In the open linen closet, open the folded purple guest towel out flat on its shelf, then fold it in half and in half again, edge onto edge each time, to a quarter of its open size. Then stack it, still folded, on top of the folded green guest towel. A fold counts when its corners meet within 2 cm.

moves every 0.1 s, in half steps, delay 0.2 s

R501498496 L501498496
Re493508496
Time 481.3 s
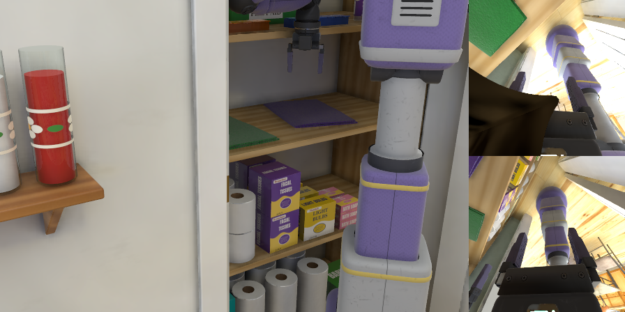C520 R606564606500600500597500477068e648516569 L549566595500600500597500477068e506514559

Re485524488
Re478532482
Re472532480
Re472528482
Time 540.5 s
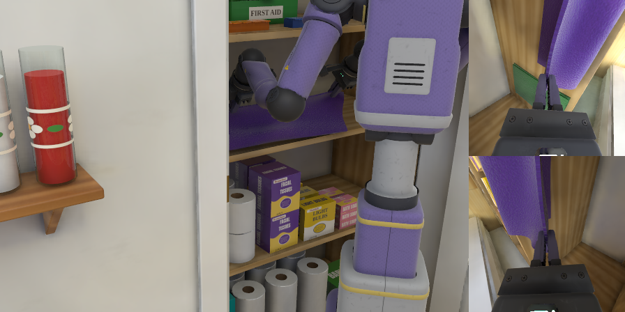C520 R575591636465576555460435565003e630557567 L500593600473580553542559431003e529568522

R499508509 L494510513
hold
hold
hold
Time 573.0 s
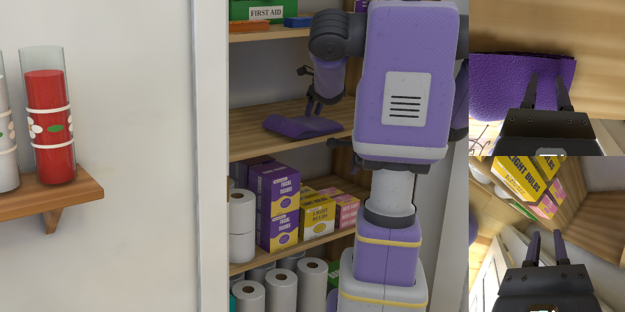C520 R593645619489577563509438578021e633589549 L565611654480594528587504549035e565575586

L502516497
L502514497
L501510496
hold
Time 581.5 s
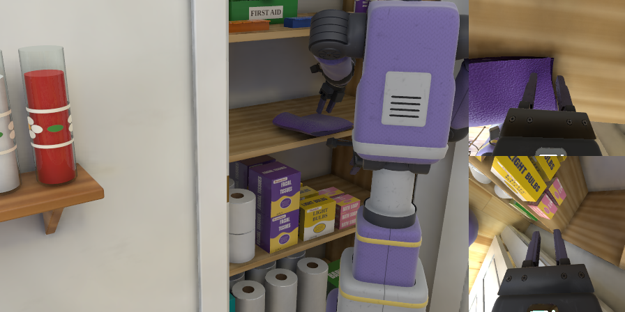C520 R593645619489577563509438578021e633589549 L576611661476593529586507550031e571563593

L500462493514502500500
L500464486515502503500
L499466480514502504500
L500474478513502506500
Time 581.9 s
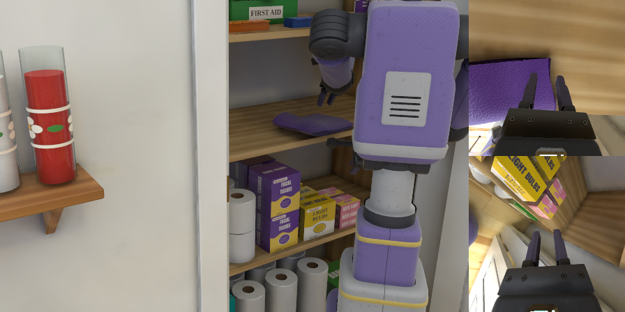C520 R593645619489577563509438578021e633589549 L576604661478590538588501548031e571569589

L501482481508500506500
L501492488503500502500
hold
L499498497
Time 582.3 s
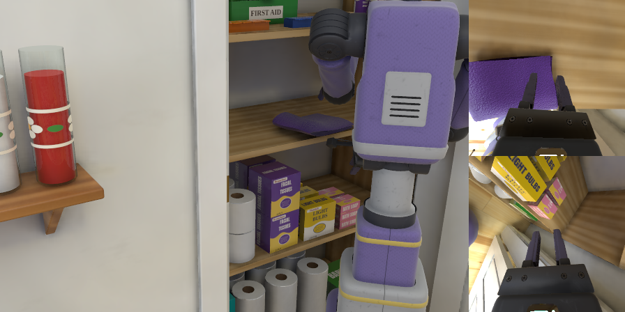C520 R593645619489577563509438578021e633589549 L576598658476585546588500547031e570575584

hold
hold
L475498481502498501505
L446498462502496501512
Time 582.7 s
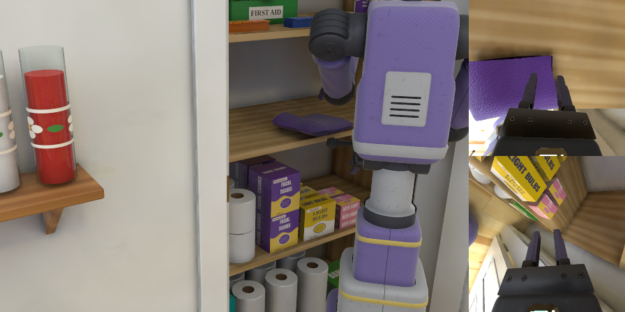C520 R593645619489577563509438578021e633589549 L576598657475585547588500547031e570575584

L422500448502494501500
L404502438502492501507
L398502437502492501500
R501496498 L398502437499492502506e440528457
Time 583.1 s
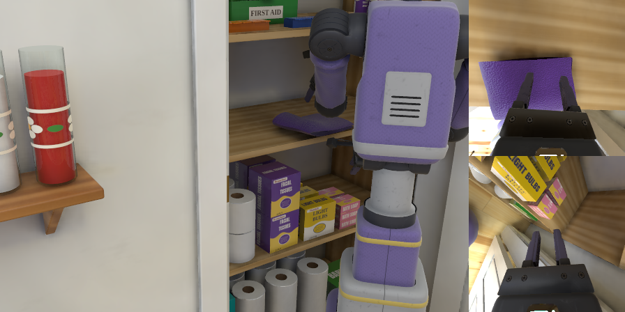C520 R593645619489577563509438578021e633589549 L563598649474584547587500550049e565582579

R505482503495500497500 L398504437499492502500e440522457
R509464508489500495500 L396504440499490502506e445516456
R511450512484500494500 L395506442497490501500e449510458
R513440516483498493500 L395506444498490499505e450506459
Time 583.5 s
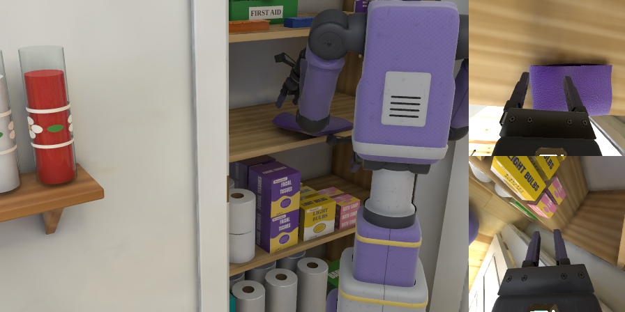C520 R593642620490579561508440579021e633589550 L540599635471584546584499554061e552589568

R514436519486498493500 L394506446500490500500
R515434520491498496500 L391506446499490502500
R514430522496496499500 L391506446497490501500
R518426524500496500500 L393504445497490501500
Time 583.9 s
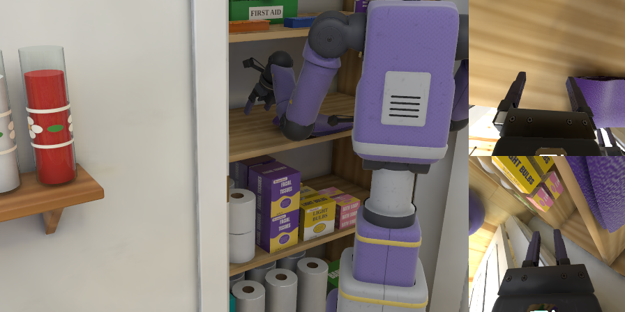C520 R596629624494586551505449586021e636585557 L516600624468584543580499560067e540591558

R519428525502494501500 L393504445498490499500
R517434528502492501500 L390504445497488498500
R515454532503490502500 L390502448495488497500
R512476537507488504500 L390502448495488497500
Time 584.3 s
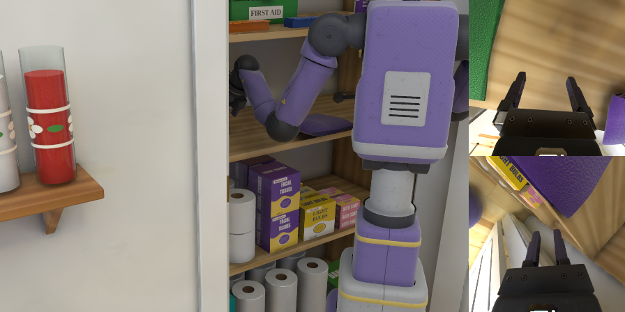C520 R600613630491586551501449586021e640580563 L491602612467586540576499565067e531589550

R504490544512486508500 L390504448497490498500
R496496553516484513500 L392504449497492498500
R488496562520480521500 L395508451496494499500
R483496565525478524500 L399514456497496501500
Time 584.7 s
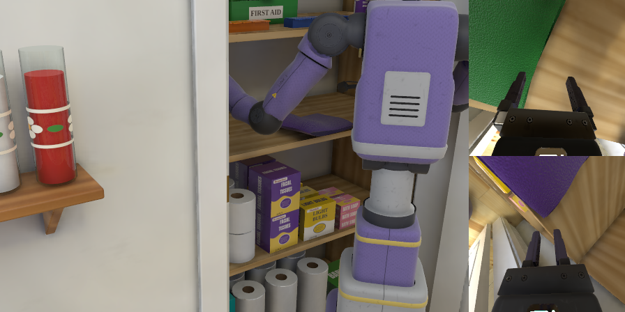C520 R601609640482582554495444583021e641575567 L467603602467588534571499571067e521584548

R484494559523480523500 L416520463
R488494547521484519500 L438524470
R496496524514492512500 L467516481501498503500
R501496503
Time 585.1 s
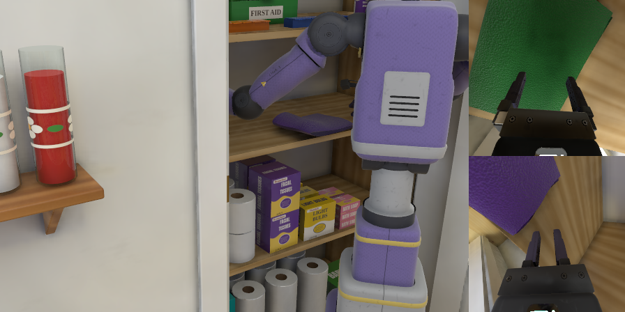C520 R597608654460568561493431572021e637570572 L446608594467589532569500572067e510575549

hold
L502498497
hold
R501498496
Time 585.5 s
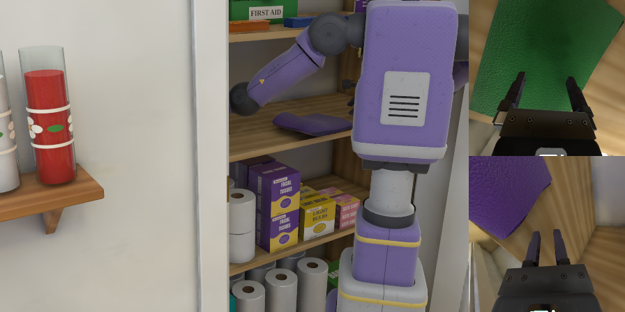C520 R597608657456564563494428569021e635568574 L443609593466588532569500573067e509573550

hold
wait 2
R503498492 L504498498
R501498491
hold
